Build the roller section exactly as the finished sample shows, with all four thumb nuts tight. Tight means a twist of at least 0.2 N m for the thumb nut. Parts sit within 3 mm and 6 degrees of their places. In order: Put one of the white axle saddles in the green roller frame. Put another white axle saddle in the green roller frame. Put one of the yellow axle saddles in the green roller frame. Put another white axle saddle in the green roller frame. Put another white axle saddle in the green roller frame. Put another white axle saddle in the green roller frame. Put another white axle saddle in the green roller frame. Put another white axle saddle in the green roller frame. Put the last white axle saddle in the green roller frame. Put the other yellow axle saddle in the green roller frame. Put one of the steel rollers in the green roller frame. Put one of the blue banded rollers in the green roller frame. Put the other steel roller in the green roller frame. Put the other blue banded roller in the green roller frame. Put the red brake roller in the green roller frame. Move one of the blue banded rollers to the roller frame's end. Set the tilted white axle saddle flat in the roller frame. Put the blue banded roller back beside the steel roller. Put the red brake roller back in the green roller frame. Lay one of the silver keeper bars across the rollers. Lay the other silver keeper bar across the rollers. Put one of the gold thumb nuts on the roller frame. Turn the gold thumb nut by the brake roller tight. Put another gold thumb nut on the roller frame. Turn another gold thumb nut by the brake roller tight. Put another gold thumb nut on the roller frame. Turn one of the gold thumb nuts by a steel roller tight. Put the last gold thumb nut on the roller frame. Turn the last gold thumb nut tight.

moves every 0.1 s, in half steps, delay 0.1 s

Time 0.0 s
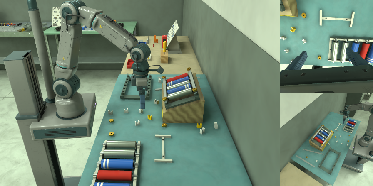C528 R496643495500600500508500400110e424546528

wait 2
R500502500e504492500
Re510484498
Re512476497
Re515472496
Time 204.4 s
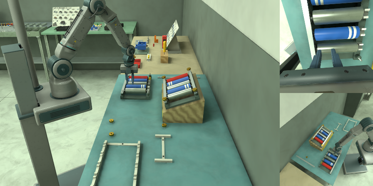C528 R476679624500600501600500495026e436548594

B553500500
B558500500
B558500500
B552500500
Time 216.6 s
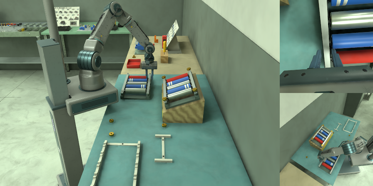C528 R509689665500600499400500505026e452564651

R501484498
R501454498
R501422498
R500402500
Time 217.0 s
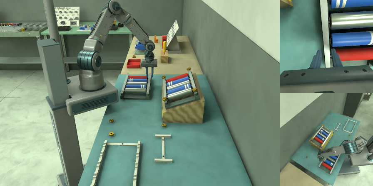C528 R509683664500600500400500505026e451562650

R502398496500500500519
R501402489
R502426463502504501500
R506460425502510501500
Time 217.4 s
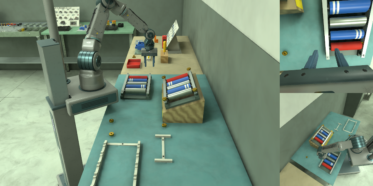C528 R509662663500600500400500505045e443551642

R512488399502516501500
R517500392503518499500
R519504393504518500500
R517504392504520500500
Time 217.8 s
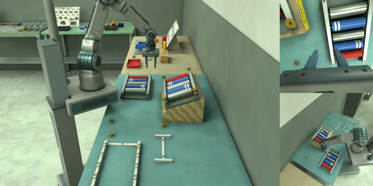C528 R511659642501600502401500516045e444544632

R514500393503522499500
R512496397503522499500
R514496398505522498500
R515498396505524498500
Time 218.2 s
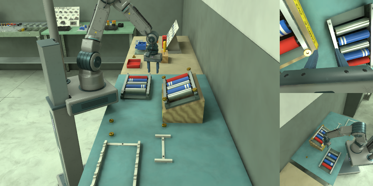C528 R514659619502600506405500532045e449540622

R512498393504524497500
R507500390504524497500e526496464
R508502388504524497500
R511502390504524497500
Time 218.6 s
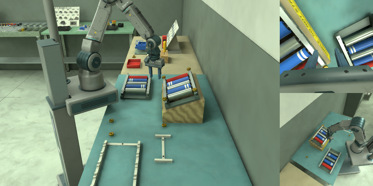C528 R516659596505599509412500548045e455538613

R515502392504524497500
R517504392504522497500
R519504393504522497500
R519500393504522497500
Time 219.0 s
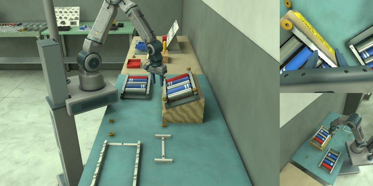C528 R520660573509599511422500562045e463539605

R517498392504522497500
R513498391502522496500
R511498390502520496500
R510500389502518496500
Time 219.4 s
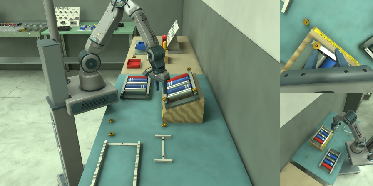C528 R523659550512599512433500574045e473543595

R509506395502516496500
R509516409501514498500
R505542436501510498500
R500578469e552546467
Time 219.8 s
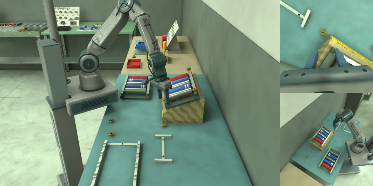C528 R525662529515598512442500581045e482548583

R495600491
R496600503
R496584503
R497564501
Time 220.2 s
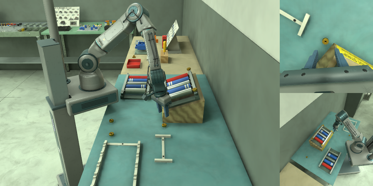C528 R524682527516598512443499582045e492559576

R500540500
R502516501
R500502500
hold
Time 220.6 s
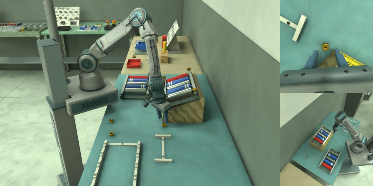C528 R524689527516598511443500582045e497564573

hold
R506514501
R511530501
R508540502
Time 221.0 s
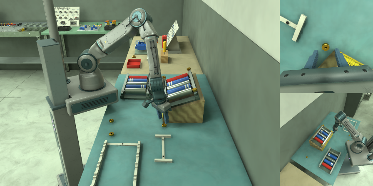C528 R525691527516598511443500582045e497565573

R502538501
R500528500
R501516498
R501506498
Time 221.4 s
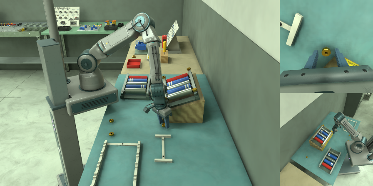C528 R526698527516598511443500582045e500570570

hold
hold
R499500502500500500460
R500500500500500500460
R500500500500500500460
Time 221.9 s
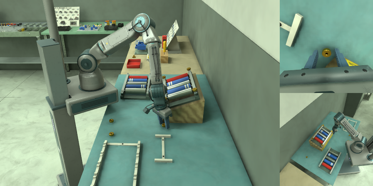C528 R526699527516598511443500582044e501570570

R500500500500500500490
R500500500500500500490
R500500500500500500490
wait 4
R500468500
R503432499
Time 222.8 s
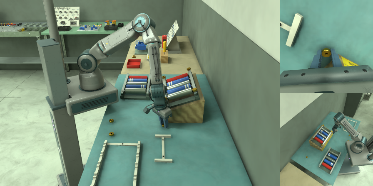C528 R526698527516598511443500582025e501570570

R503404499e465446536
R500394500
R503392499
R502398501
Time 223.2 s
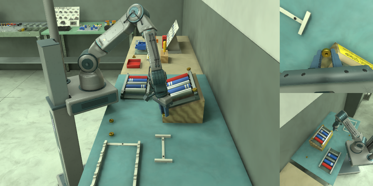C528 R526678526516598511443500582025e493560576

R497412516500496500500
R486428538500490500500
R474458567499482502500
R466486592499476502500
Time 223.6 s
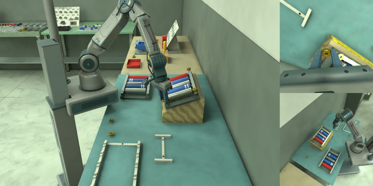C528 R524660532516598512439500579025e482548583

R463500604500470500500
R463502604502468501500
R461502603502466501500
R460504605502466501500
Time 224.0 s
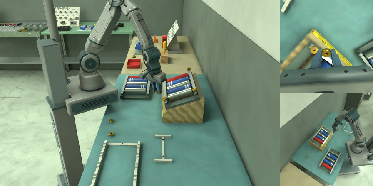C528 R516660554513598515423500564025e470540590

R462500606500464500500
R463496602500462500500
R463498600502462501500e452484521
R460502596502464501500e458488517
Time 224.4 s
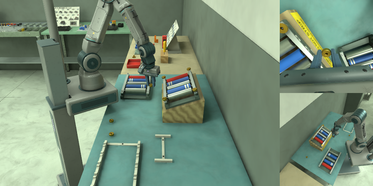C528 R508660576508598518408501540025e458534595

R463502593500462500500
R467498591500462500500
R467496591502462501500
R468496593502464501500
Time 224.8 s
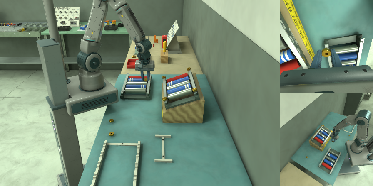C528 R501660596503598519401500514025e449532598

R468498593500464500500
R469498592500462500500
R465500590500462500500
R463502589502462501500
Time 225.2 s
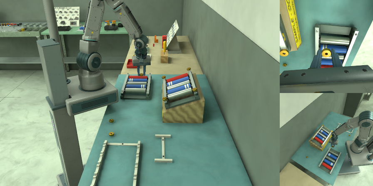C528 R494659616497598519401500486025e444531601

R462502591502462501500
R464500592500464500500
R464498596500464500500
R465494599502462501500
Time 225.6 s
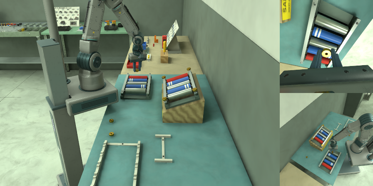C528 R486660635492598517409500459025e441532606

R464494601502462501500
R463496602500464500500
R461500603500466500500
R460502605502468501500
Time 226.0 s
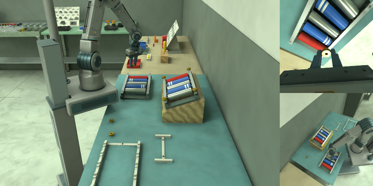C528 R478659657488598514423500436025e439534614

R460504605502470501500
R464508601502472501500e489528559
R471522586500478500500e494532562
R479540566500484500500
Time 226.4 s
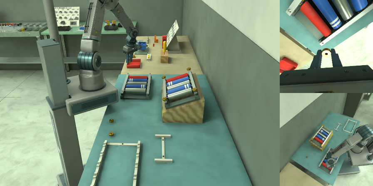C528 R470661679484598512439500421025e438539626

R490566535
R496584509503498499500
R499576497
R501554498
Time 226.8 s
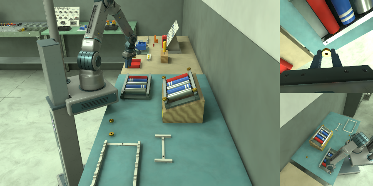C528 R468675686484598511444500417025e441547638

R501526498
R501508498500500500500
hold
hold
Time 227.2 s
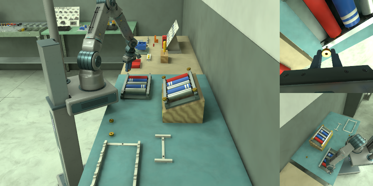C528 R468681685484598511443500418025e444551642

R500506500
R500512500
R499516502
R499516502
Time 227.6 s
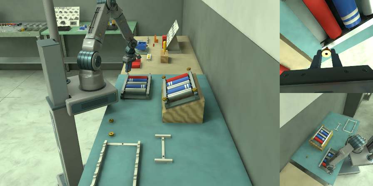C528 R468682686484598511443500418025e444551642

R500514500
R501510498
hold
R502504501
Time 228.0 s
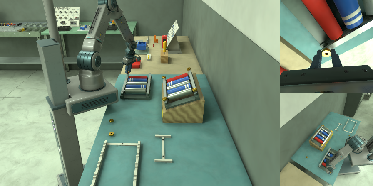C528 R467685686484598511444500417025e446553644

R502500501
hold
R502500501500500500515
hold
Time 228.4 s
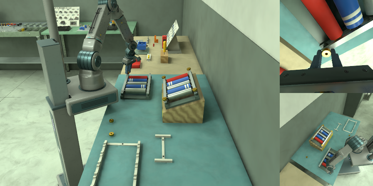C528 R467685685484598511444500417025e446553644

hold
hold
R500498500500496500500
R501496498497480496500
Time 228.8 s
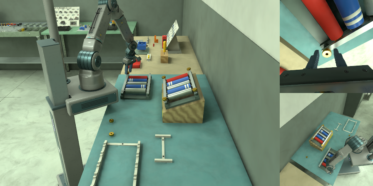C528 R468685686484598511444500417040e446553644

R499494497495462491500
R499492497495448487500
R498492499494438484500
R500500500497438483500
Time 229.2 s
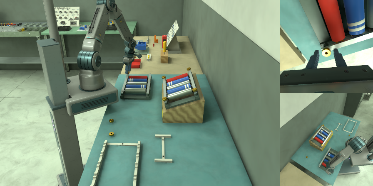C528 R468684685489599504471500404040e443553645

R501508503499442484500
R502510501499454488500
R504508497500458491500
R502504496501432494500
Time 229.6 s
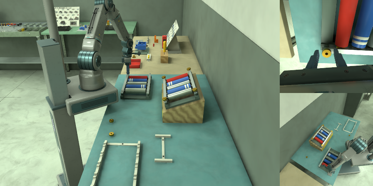C528 R468685685498600500510500401040e440553646

R501500498501400498500
R500498500500382500500
R500500500500380500500
R500500500500380500500
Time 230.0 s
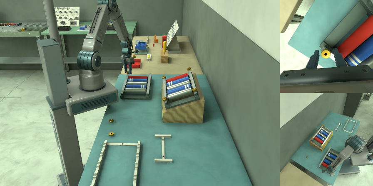C528 R468685685500600500575500434040e445553643

R500500500500380500500
R500498500500380500500
R500500500500380500500
R501500498500378500500
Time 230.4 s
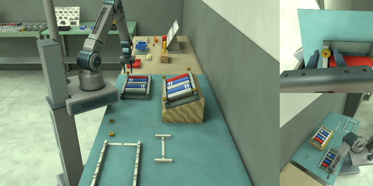C528 R468685685500600500599500517040e454553639

R501500498500378500500
R501500498500380500500e537508484
R500502500500380500500
R500502500500380500500
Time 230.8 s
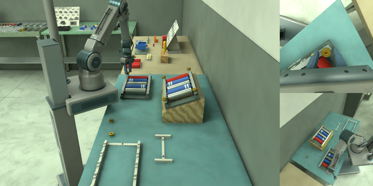C528 R468685685500600500548500588040e462554635

R500500500500380500500
R501500498500380500500
R498500499500388500500
R498500499500430500500
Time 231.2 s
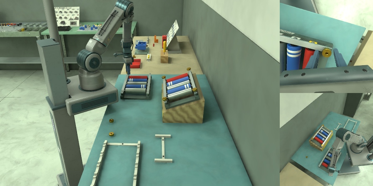C528 R468686685500600500462500592040e471557631

R500498500500474500500
hold
hold
R500504500
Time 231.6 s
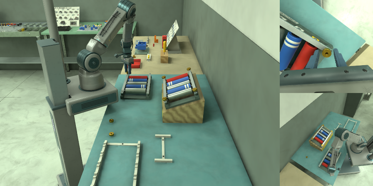C528 R468685685500600500443500582040e475559630

R497506501500502500460
hold
hold
hold
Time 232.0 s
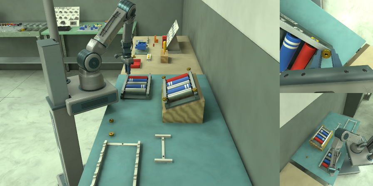C528 R468686686500600500444500583025e475559630

R500500500500508500500
R500500500500550500500
R500502500500594500500
R500502500500616500500
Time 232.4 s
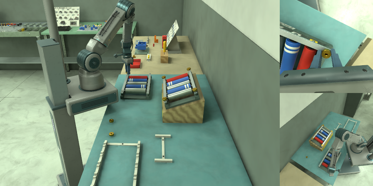C528 R468686686500600500466500594025e473558631

R500502500500622500500
R500500500500622500500
R501500503500620500500
R500500500500620500500
